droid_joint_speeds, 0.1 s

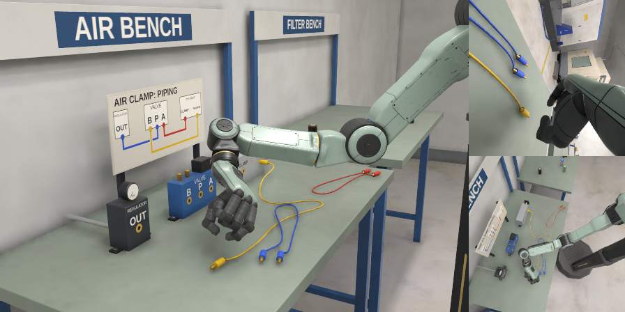R joints -84 38 62 57 -97 -136, -48 653 69, -43 52 -74, -81 -59 6, 13, tips 22 33 129, 23 79 131, 8 52 89, -13 48 80. Torso joints 625. Base. Camera -975 743 500, 96 -13 -26, -14 -99 -2

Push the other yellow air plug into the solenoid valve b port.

[0.03, -0.05, -0.08, 0.10, 0.14, -0.25, 0.88, 0.000, 0.000, 0.000, 0.000, 0.000, 0.000, 0.000, 0.000, 0.000, 0.000, 0.000, 0.000, -0.001, 0.000, 0.000, 0.00]
